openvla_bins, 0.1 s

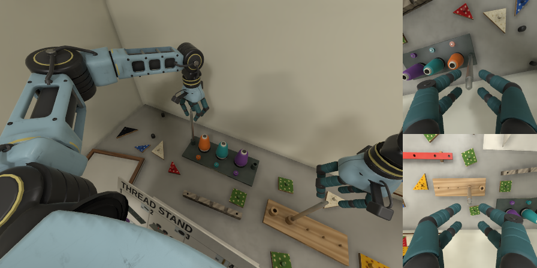R 316 139 376, 0 64 77, -89 -35 29, 29, tips 19 -23 131, 19 23 131, -19 23 131, -19 -23 131. L -28 -84 633, 3 65 76, -74 -49 45, 29, tips 19 23 131, 19 -22 131, -19 -22 131, -19 22 131. Base. Head 28 50. Camera 634, 0 -64 -77

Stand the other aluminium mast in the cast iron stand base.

128 128 128 128 128 128 67 128 128 128 128 128 128 128 128 128 128 128 128 128 128 128 128 128 128 66 128 128 128 128 128 128 128 128 128 128 128 128 128 128 128 128 128
